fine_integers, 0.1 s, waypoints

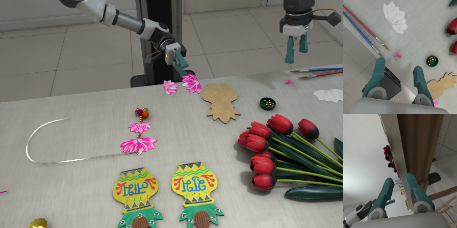R 440 24 755, 94 31 -17, -16 -5 -99, 26. L 558 330 855, 22 15 -97, 57 -82 0, 61. Camera 1174 -99 1311, -69 7 -72, 14 99 -3
43975,2416,75503,-14813,10761,-8998,2605,55819,32968,85533,-29020,-9123,-3889,6070

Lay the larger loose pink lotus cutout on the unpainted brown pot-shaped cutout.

45628,3014,75215,-14813,10802,-9003,2605,55816,32947,85528,-29025,-9126,-3881,6070
